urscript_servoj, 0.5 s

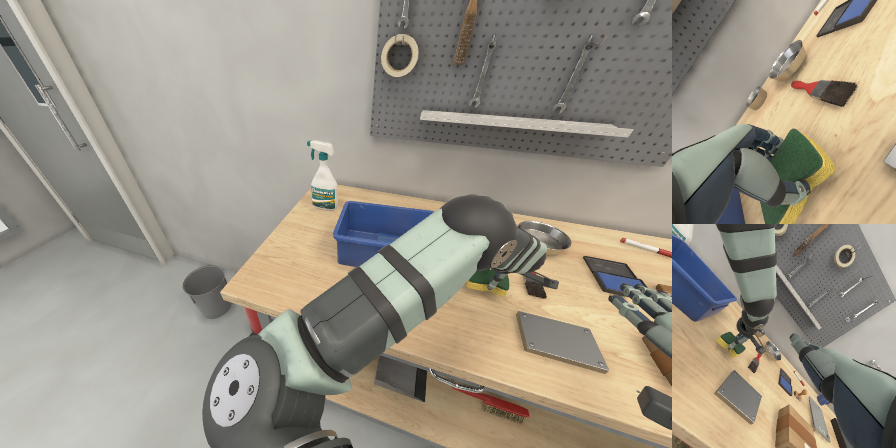R joints 124 22 81 106 47 12 -40, 521 62 242, 27 21 -94, 73 60 34, 25, tips 46 87 63, 23 121 81, 4 128 86, -15 123 80. L joints 120 2 -2 70 21 -16 23, 669 316 47, 1 1 -100, -79 -61 -1, 44, tips 13 -13 105, 17 -70 106, 3 -70 105, -10 -70 102. Torso joints 735. Camera 94 79 582, 34 72 -60, 90 -43 0
servoj([2.1665, 0.3902, 1.4169, 1.8433, 0.8215, 0.2035, -0.7033]) # right
rq_move(176) # right
set_thumb([0.046, 0.087, 0.063]) # right
set_index([0.023, 0.121, 0.081]) # right
set_middle([0.004, 0.128, 0.086]) # right
set_ring([-0.015, 0.123, 0.080]) # right
servoj([2.0906, 0.0411, -0.0276, 1.2201, 0.3738, -0.2827, 0.3965]) # left
rq_move(116) # left
set_thumb([0.013, -0.013, 0.105]) # left
set_index([0.017, -0.070, 0.106]) # left
set_middle([0.003, -0.070, 0.105]) # left
set_ring([-0.010, -0.070, 0.102]) # left
set_torso([0.735])

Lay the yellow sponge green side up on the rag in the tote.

servoj([2.1664, 0.3892, 1.4168, 1.8422, 0.8215, 0.2033, -0.7035]) # right
rq_move(177) # right
set_thumb([0.047, 0.087, 0.062]) # right
set_index([0.023, 0.121, 0.082]) # right
set_middle([0.003, 0.128, 0.087]) # right
set_ring([-0.015, 0.123, 0.081]) # right
servoj([2.3233, 0.0693, -0.0688, 1.2729, 0.3695, -0.4392, 0.2998]) # left
rq_move(154) # left
set_thumb([0.013, -0.014, 0.105]) # left
set_index([0.017, -0.069, 0.106]) # left
set_middle([0.003, -0.067, 0.105]) # left
set_ring([-0.010, -0.064, 0.102]) # left
